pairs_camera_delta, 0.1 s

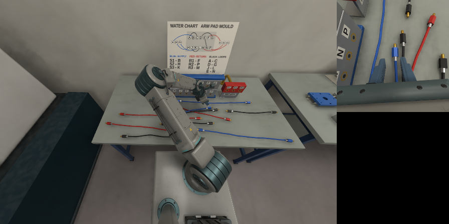R 287 -76 846, 56 39 73, 18 81 -57, 30. Base. Head 0 55. Camera 1538, 0 -57 -82

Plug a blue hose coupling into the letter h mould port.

position x=+21 y=+10 z=+14 rotation rx=+0.0 ry=+0.9 rz=+1.2 | base forward=+0 left=+0 turn_left=+0.0 | head pan=+0.0 tilt=-0.1
